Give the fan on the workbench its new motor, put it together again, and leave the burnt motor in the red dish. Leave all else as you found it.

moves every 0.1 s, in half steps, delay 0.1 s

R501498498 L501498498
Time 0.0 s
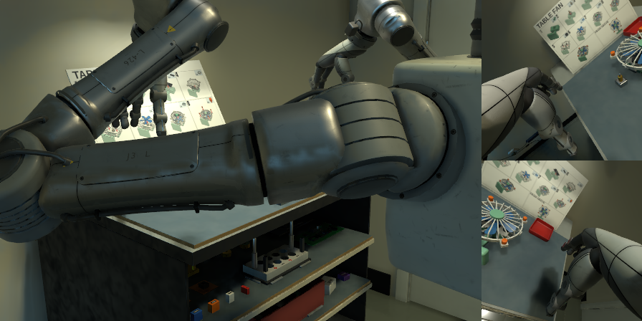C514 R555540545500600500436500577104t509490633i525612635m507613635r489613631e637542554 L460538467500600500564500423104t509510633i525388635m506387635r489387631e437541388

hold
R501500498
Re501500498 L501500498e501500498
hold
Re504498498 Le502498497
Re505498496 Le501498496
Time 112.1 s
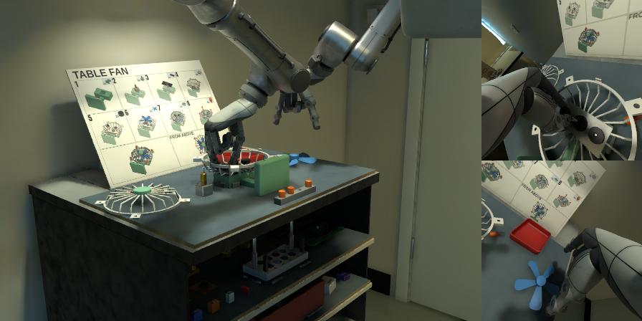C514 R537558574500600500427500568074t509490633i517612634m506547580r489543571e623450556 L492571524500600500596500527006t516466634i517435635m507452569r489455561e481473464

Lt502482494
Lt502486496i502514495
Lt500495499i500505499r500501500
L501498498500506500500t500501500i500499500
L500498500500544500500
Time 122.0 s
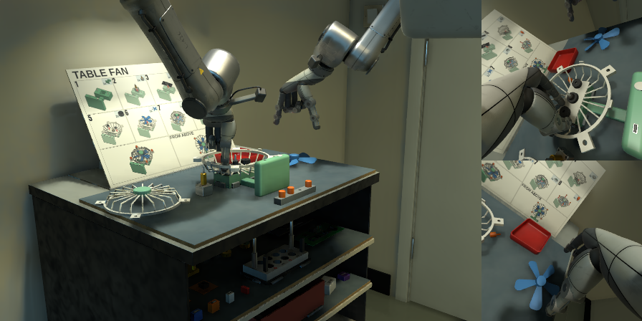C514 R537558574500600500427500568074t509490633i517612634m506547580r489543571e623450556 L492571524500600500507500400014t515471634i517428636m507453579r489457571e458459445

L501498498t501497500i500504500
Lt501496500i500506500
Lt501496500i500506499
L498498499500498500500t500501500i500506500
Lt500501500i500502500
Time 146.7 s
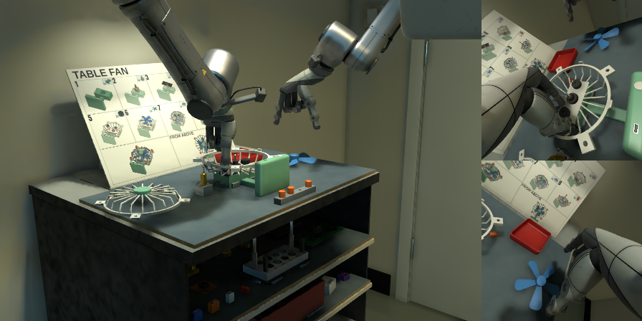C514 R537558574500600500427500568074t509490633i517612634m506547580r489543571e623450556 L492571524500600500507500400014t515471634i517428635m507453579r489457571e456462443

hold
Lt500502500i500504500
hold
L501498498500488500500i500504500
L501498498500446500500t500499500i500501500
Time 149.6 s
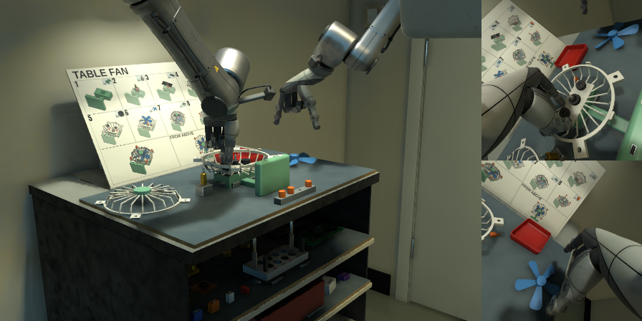C514 R537558574500600500427500568074t509490633i517612634m506547580r489543571e623450556 L492571524499600499515500401014t515471634i517429635m507452573r489457567e459461446

Lm500500502
Lm500500502r500500502
Lm500500502
Lt500499500i500501500m499500506r500500501
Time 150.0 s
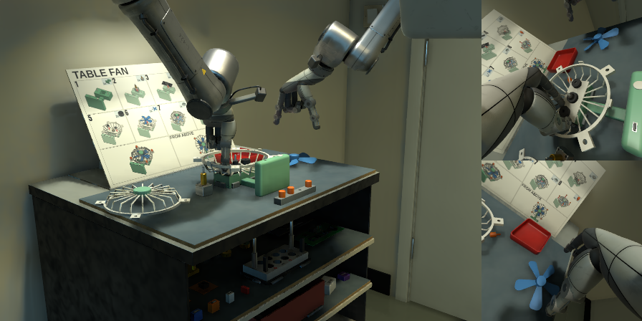C514 R537558574500600500427500568074t509490633i517612634m506547580r489543571e623449556 L492571524500600500507500400014t515470634i516428635m507453575r489457571e456462443

Lt500496500i500504500
Li500505500
L500498500t500496500i500505500m500500501
Lt500501500i501505500
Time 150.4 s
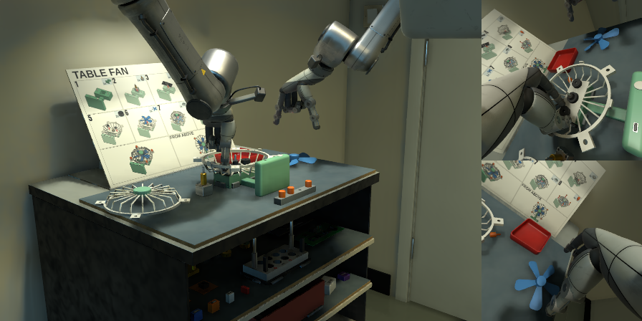C514 R536558574500600500427500568074t509490633i517612634m506547580r489543571e623450556 L492571524501600500507500400009t516468634i516432635m506453580r489456571e456462443

L501498498502498501500i501505500
L500498497502492501500t500498499i500502499
L500498497500454500500t501490498i501507498m500500498r500500498e517504521
L500498497500410500500t501486497i501510496m500500496r500500497e533514538
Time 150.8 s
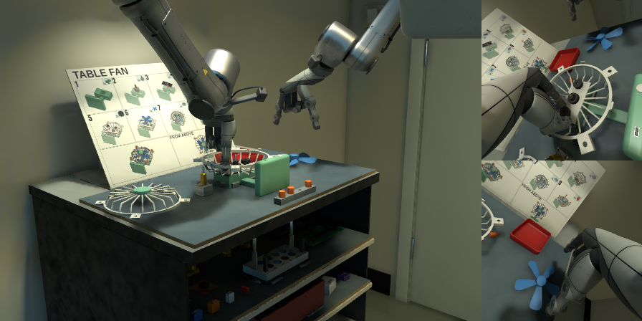C514 R536558574500600500427500568074t509490633i517612634m506547580r489543571e623450556 L492571524500600500514500401009t515469634i517435635m507453580r489456571e456462443

L502498497500386500500t501485496i501511496r500500497e550526554
L502498497499382502500t502484496i502512496m500500497r500500497e559532558
L502498497500380503500t501484495i502513495m500500497r500500497
L502498497499380504500t501484495m500500497r500500497e571548552
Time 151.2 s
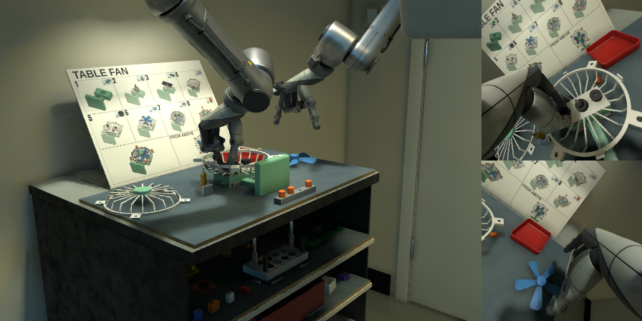C514 R537558574500600500427500568074t509490633i517612634m506547580r489543571e623450556 L492571524501600501582499442007t516467634i517436635m507453576r489456567e464466452

L502498497498380503500t502484495m500500497r500500497
L504498498499384502500t501484495i502513496m500500497r500499497e574548542
L505498496499424502500t501484496m500500497r500499497
L504498498499470502500t501485496m500500497r500499497
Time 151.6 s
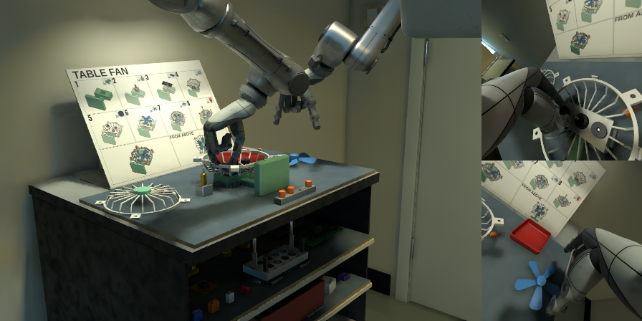C514 R537558574500600500427500568074t509490633i517612634m506547580r489543571e623450556 L492571524500600501598499522006t516466634i517435635m507452572r489456563e478476460

L501498498499494502500t501486496i503515495m500500497r500499498
Lt501487496m500500497
Lt501487496m500499498r500498499
Lt500493498i500508497m500499500r500499500
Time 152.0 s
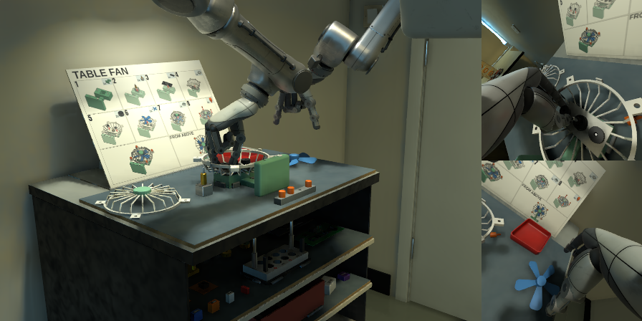C514 R536558574500600500427500568074t509490633i517612634m506547580r489543571e623449556 L492571524500600500596500528006t516465634i518434636m507452569r489455561e481478462

Lt500501500i499500500m500500502r500501500
L501498498500522500500
L500498497500558500500t500501500i500499500
L500496497500584500500t500501500e456462479
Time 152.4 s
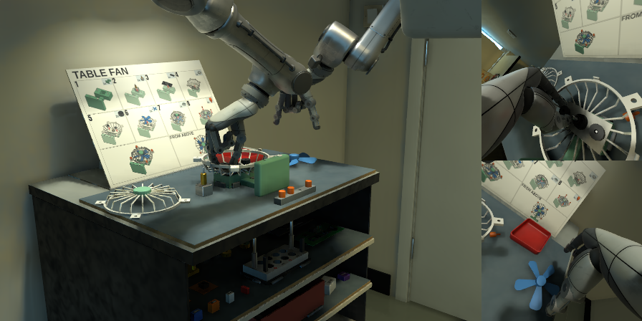C514 R537558574500600500427500568074t509490633i517612634m506547580r489543571e623449556 L492571524499600500598501522008t516467634i516432636m507452570r489455561e480477461

L500494497501594498500t500501500
L500494497501594498500t499504500i500497500
L500498497501594498500i500497500e451464465
L501502496501574498500t500502500i500497500m500501502r500500502
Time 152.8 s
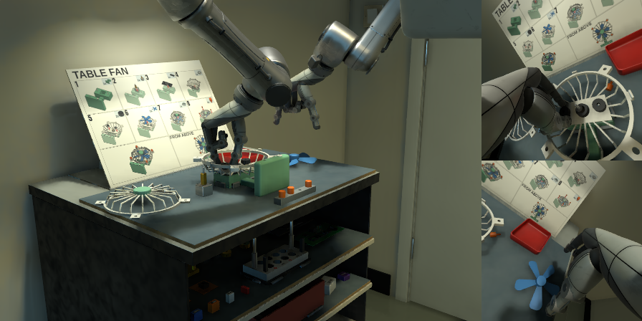C514 R537558574500600500427500568074t509490633i517612634m506547580r489543571e623449556 L492570524499600500587501450012t515470634i517430636m507452570r489455561e469469456

L499502494500536497500m500502504r500501506
Lm500500503r500501507
L501496498501502498500m500500502r500501506
Lm500500502r500500504
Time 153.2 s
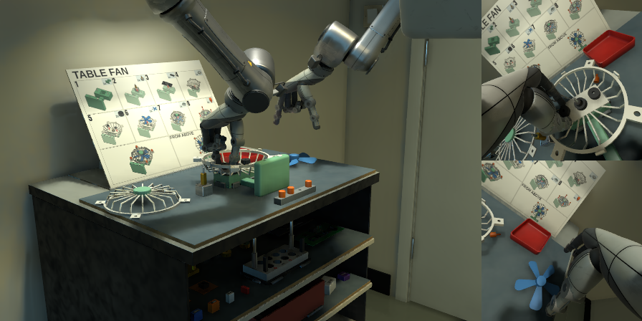C514 R537558574500600500427500568074t509490633i517612634m506547580r489543571e623450556 L492571524500600500572500431014t515471634i517428636m507453573r489456567e465465452

L500498497m500500502r500500503
Li499501500m500500506r500500502
L497498498t501496500i500505500
L498498499500498500500i500506500
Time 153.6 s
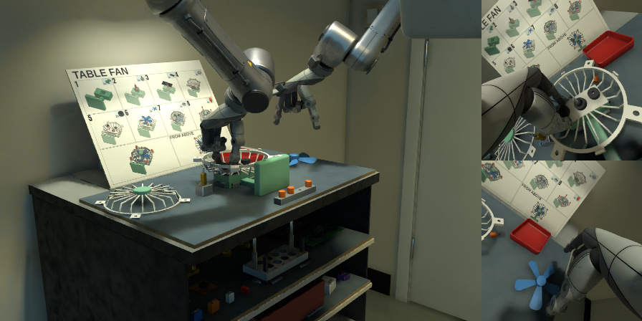C514 R537558574500600500427500568074t509490633i517612634m506547580r489543571e623450556 L492571524500600500572500430013t515471634i516428636m507454578r489456571e464466452

L498498499t501496500i501506499
Lt500501500i500504500
Lt500496499i500505498
L500498497500498500500t501491497i501510497m500500497r500500497
L500498497500470500500t501486496i502513495
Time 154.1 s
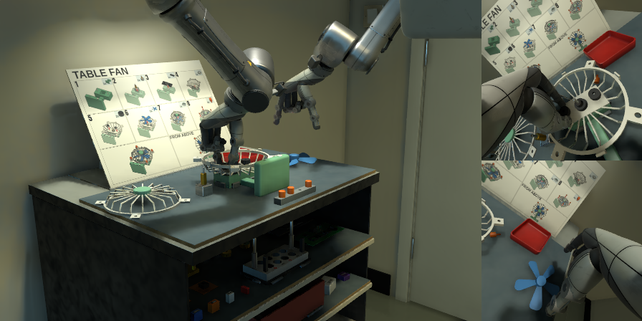C514 R537558574500600500427500568074t509490633i517612634m506547580r489543571e623450556 L492571524500600500572500431009t515468634i516433636m507453580r489456571e465466452

L500498497500434500500t501487496i502512496m500500496r500500497e535526527
L502498497502414501500t501487497m500500497r500500497
L502496497500408503500t501487497m500500497r500500497e555538537
L502496497499406502500t501488497m500500497r500500497
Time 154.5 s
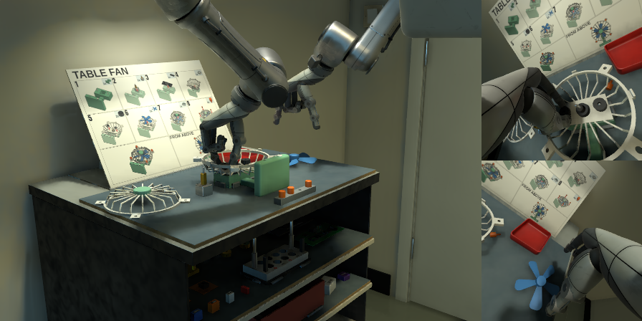C514 R537558574500600500427500568074t509490633i517612634m506547580r489543571e623449556 L492571524501600501593500464007t516467634i517435635m507453576r489456567e470470456

L502496497499406502500t501488497m500500497r500499497e560538534
L502494497499432502500t501488497m500500497r500499497
L502488497t501488497m500500497r500499497
L500488497500494500500t501488497m500500497
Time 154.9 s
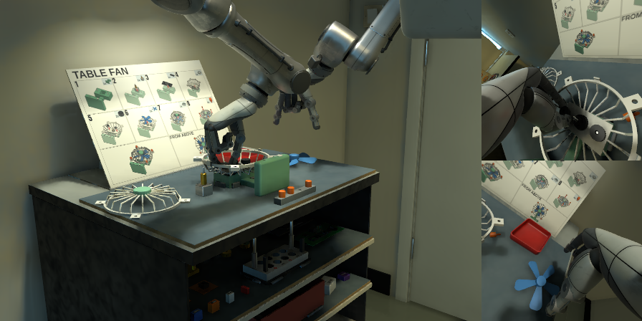C514 R536558574500600500427500568074t509490633i517612634m506547580r489543571e623449556 L492570524500600501598500521007t516467634i517435635m507453573r489456564e480477461

Lt501488497m500500497r500499498
Lt501487496m500499498
Lt501487496i501510497r499498499
Lt501487496m500499499
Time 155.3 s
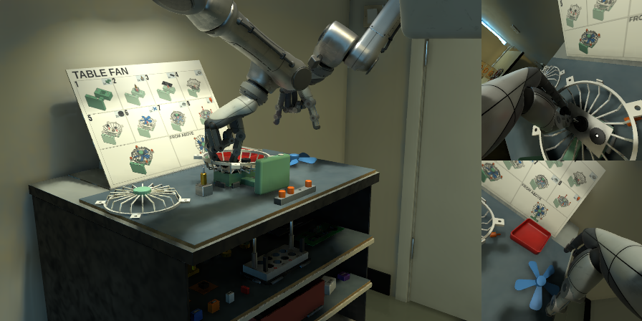C514 R537558574500600500427500568074t509490633i517612634m506547580r489543571e623449556 L492569524500600500596500527007t516467634i517435635m507452568r489454560e480477462

Lt501487496
Lt501487496
L501498496t501487496
L501500496t501487496
L500502497t501487496
L500502497t501488497
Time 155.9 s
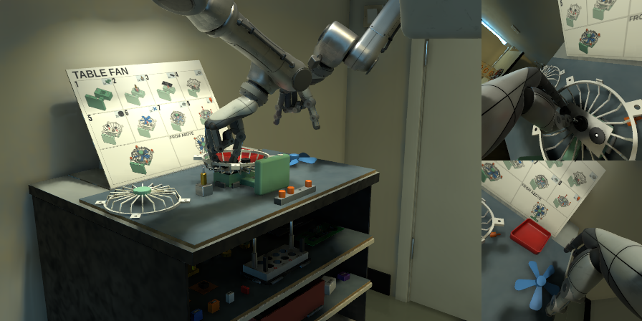C514 R536558574500600500427500568074t509490633i517612634m506547580r489543571e623449556 L492570524500600500596500527007t516467634i517435635m507452568r488453560e480477462

Lt501488497
Lt501488497
Lt501488497
Lt501488496
Lt501489497
Lt500495499i501505499
Lt500501500i500501500
L501498498500532500500i500499500
